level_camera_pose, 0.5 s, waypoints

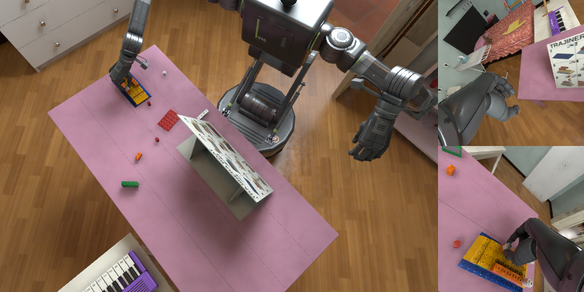R -390 1152 736, 0 100 0, -75 0 -66, 6, tips 15 31 124, 16 58 127, 7 45 63, -10 43 56, -22 42 51. L 428 814 324, 0 100 0, 32 0 95, 26, tips 15 -26 124, 21 -67 126, 4 -67 125, -12 -68 122, -28 -70 109. Base. Camera 1223, 2 93 37, 100 -3 0
R403788434500600500425500434006t500500500i500500500m500500500r500500500l500500500 L607704331500600500532500595026t500500500i500500500m500500500r500500500l500500500 B500500500

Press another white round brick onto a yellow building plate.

R403788434500600500425500434021t500491500i499512499m500499504r500498504l500499503 Lr500499500
